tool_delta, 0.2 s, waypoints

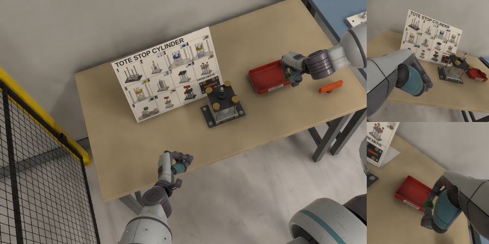R 283 1230 803, 0 100 0, -32 0 95, 11, tips 25 35 133, 27 78 136, 9 55 83. L -129 1207 457, 64 64 42, 55 0 -83, 0, tips 12 -55 151, 27 -55 152, 9 -54 92. Base. Camera 1350, -11 89 45, 99 12 0

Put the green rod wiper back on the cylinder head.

R549502474500500500489t500502499i501496498m500501498 L501500500500500500500t509505502i498490503m500500500 B500500500
